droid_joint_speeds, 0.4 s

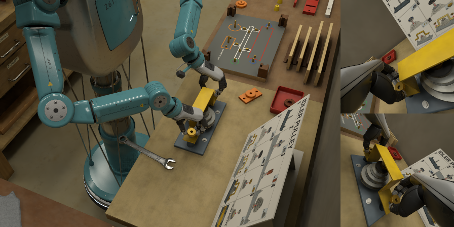R joints 27 40 -51 101 33 -52 19, 444 -175 944, -1 -1 -100, 87 49 -1, 22, tips 14 28 124, 24 63 125, 7 67 125. L joints 51 11 -89 86 13 -86 100, 445 30 935, 1 1 -100, -95 -30 -1, 22, tips 15 -26 124, 23 -63 125, 6 -64 125. Torso joints 488. Base. Camera 728 -898 1899, -30 60 -74, 92 40 -4

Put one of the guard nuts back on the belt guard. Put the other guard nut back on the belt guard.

[-0.01, 0.00, 0.00, 0.00, 0.00, 0.01, 0.00, 0.93, 0.000, 0.000, 0.000, 0.000, 0.000, 0.000, 0.000, 0.000, 0.000, 0.00, 0.00, 0.00, 0.00, 0.00, 0.00, 0.00, 0.92, 0.000, 0.000, 0.000, 0.000, 0.000, 0.000, 0.000, 0.000, 0.000, 0.000, 0.000, 0.000, 0.000]
